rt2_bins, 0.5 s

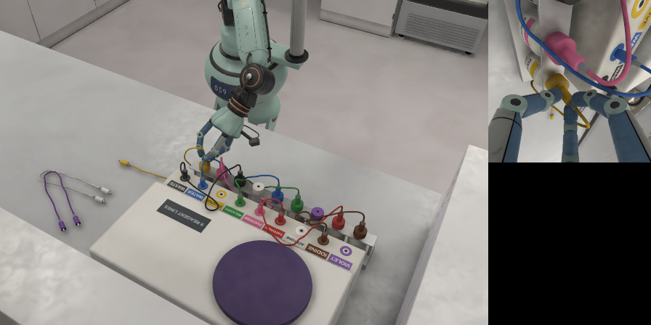R 578 245 131, 58 -30 -76, 67 -35 65, 11, tips 0 -19 146, 9 7 145, -8 6 144. Base. Camera 1342 798 1027, -62 -35 -70, -50 87 1

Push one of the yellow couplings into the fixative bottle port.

0 128 128 138 128 128 128 255 128 128 128 128 128 128 128 128 128 128 128 128
